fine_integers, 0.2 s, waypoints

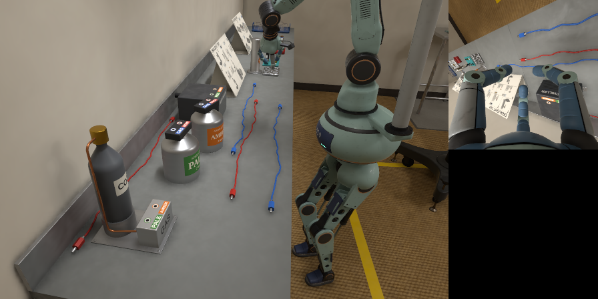R 266 -262 1111, -24 -45 -86, 87 29 -39, 39, tips 0 -30 146, 23 13 146, -23 13 146. Base. Camera 687 1077 1516, -13 -84 -53, -99 15 1
26615,-26230,111124,16494,24841,-8121,3949,0,-2995,14602,2296,1350,14572,-2300,1347,14568,0,0,0

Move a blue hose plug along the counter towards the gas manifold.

29737,-26512,110174,12757,25953,-8934,4513,0,-3049,14685,2641,1570,14663,-2642,1574,14666,0,1,0
